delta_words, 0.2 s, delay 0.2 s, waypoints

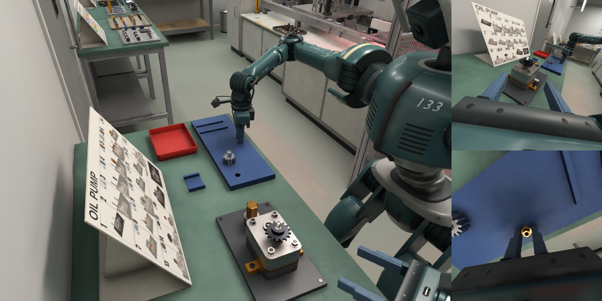R 39 597 929, -2 100 1, -10 -2 100, 21. L 222 494 333, -75 13 65, 66 1 75, 75. Base. Camera 631, -1 57 82, 100 2 0

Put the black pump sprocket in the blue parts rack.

R right 1 up 20 near 2 tipaway 0 close 1 L left 1 tipaway 0 B500500500
